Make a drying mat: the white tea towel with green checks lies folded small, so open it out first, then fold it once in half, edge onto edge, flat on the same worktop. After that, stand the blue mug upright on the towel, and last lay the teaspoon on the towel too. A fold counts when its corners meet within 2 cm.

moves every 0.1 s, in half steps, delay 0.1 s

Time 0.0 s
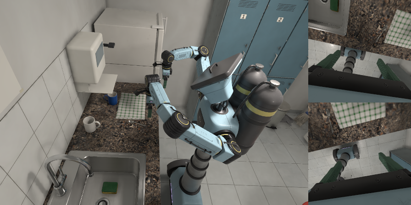C541 R534694535500600500501500600110e600645570 L506691456500600500501500600110e534649388

hold
R500504500 L500504500
R500516500e500516500 L500516500e500516500
R500534500e500534500 L500534500e500534500
R500546500e500544500 L500546500e500544500
R500554500e500548503 L500552500e499548498
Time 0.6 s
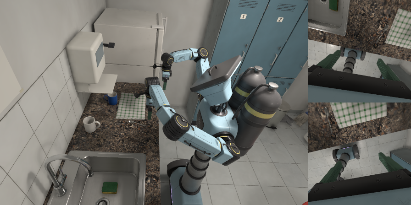C541 R534699535500600500501500600110e600649570 L506697456500600500501500600110e534653388

R500550500e500548503 L500550500e499546498
R500544500e500544500 L500544500e500544500
R500542500e500542500 L500542500e500544500
R500540500e500542500 L500542500e500542500
R500538500e500540500 L500540500e500540500
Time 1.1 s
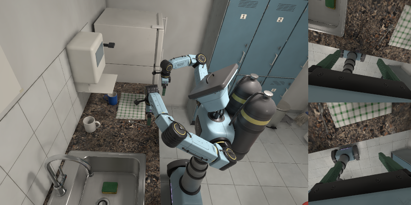C541 R534712535500600500501500600110e600661570 L506710456500600500501500600110e534666388

R500532500e500536497 L500530500e502536503
R500516500e502524496 L500516500e502524503
hold
R500500500
hold
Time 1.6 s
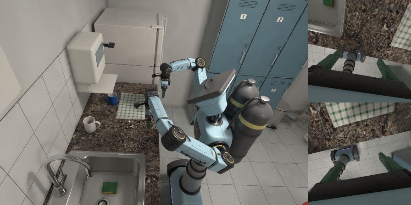C541 R534717535500600500501500600110e600669570 L506715456500600501501499600110e534673388

hold
hold
R500500503
R498500507500502503500 L500500500
R493502518499504506500
R491502527498506507500
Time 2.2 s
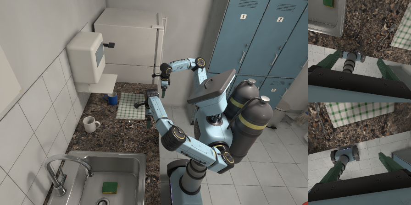C541 R534717536499600500502500600110e600669570 L506715456500600501501500600110e534673388

R486502538496510511500e519524516
R483506548495512514500e523530517
R481510554495512516500e523540520
R476516561496514518500e521550524
R474522565496514518500e518558524
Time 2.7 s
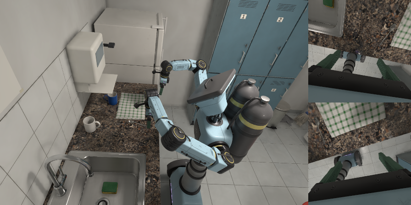C541 R530719547488599496510505599110e605677575 L506715456500600501501499600110e534673388

R471528565493514518500
R466534561493512518500
R459540556496510518500e493570518
R452546546498508517500e482580516
R444550535499506516500e471576512
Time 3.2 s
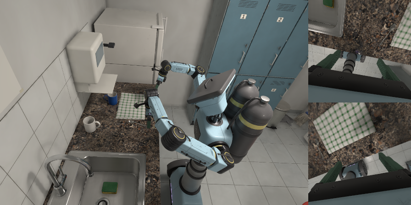C541 R520728565469595493521515597110e606700582 L506715456500600501501499600110e534673388

R433552523501504514500
R424548510504500512500e447566500 Le500500500
R416544496507496512500e438560494
R410532483511492514500e432542489
R408524472514490512500e427532483
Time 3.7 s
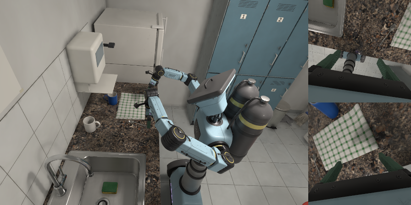C541 R502739569458591494520516597110e595715582 L506715456500600500501500600110e534673388

R407510463518488514500e423522478
R407500457519490516500e422512474
R413490458516496515500e429498473
R419482459510506513500e433490471
R428476464505514514500e441484472
